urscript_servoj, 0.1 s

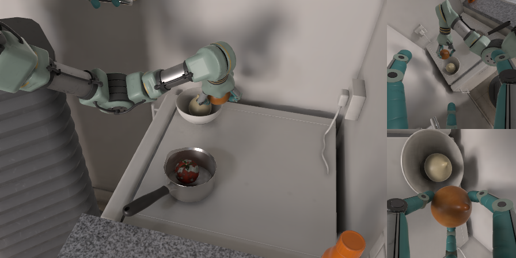R joints 43 -14 34 92 120 149 92, 600 -185 74, 36 45 -82, 92 -1 40, 64, tips 0 -42 146, 34 20 146, -34 19 146. L joints 155 21 -147 140 164 14 55, 398 4 352, 39 -66 -65, -86 -51 1, 142, tips 0 82 147, 71 -41 147, -71 -41 147. Torso joints 488. Camera 103 -917 739, 36 64 -68, 87 -49 -1
servoj([0.7459, -0.2470, 0.5986, 1.6032, 2.0951, 2.6084, 1.6000]) # right
rq_move(139) # right
set_thumb([0.000, -0.042, 0.146]) # right
set_index([0.034, 0.020, 0.146]) # right
set_middle([-0.034, 0.019, 0.146]) # right
servoj([2.7044, 0.3624, -2.5607, 2.4515, 2.8588, 0.2402, 0.9623]) # left
rq_move(0) # left
set_thumb([0.000, 0.082, 0.147]) # left
set_index([0.071, -0.041, 0.147]) # left
set_middle([-0.071, -0.041, 0.147]) # left
set_torso([0.488])

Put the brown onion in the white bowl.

servoj([0.6783, -0.2169, 0.4767, 1.6410, 2.1346, 2.6894, 1.5854]) # right
rq_move(166) # right
set_thumb([0.000, -0.032, 0.144]) # right
set_index([0.021, 0.012, 0.143]) # right
set_middle([-0.020, 0.011, 0.142]) # right
servoj([2.7034, 0.3620, -2.5611, 2.4515, 2.8581, 0.2418, 0.9615]) # left
